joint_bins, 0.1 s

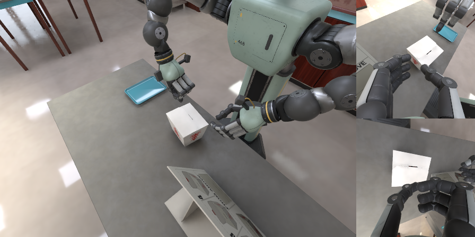R joints 122 30 -109 105 -55 34 78, 503 -20 1050, -5 40 -92, -11 91 40, 0, tips 0 0 145, 23 11 108, 0 11 108, -23 11 108. L joints -15 125 7 137 -5 11 -161, 474 152 1049, 39 -67 -63, -81 -58 11, 20, tips 0 20 145, 23 -18 147, 0 -18 147, -23 -18 147. Torso joints 678. Base. Camera 789 358 1531, -36 -50 -79, -78 62 -4

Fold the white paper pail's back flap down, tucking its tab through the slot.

131 127 128 129 124 129 129 0 128 128 128 128 128 128 128 128 128 128 128 128 134 131 126 125 122 133 134 52 128 131 128 128 125 128 128 125 128 128 125 128 128 128 128 128
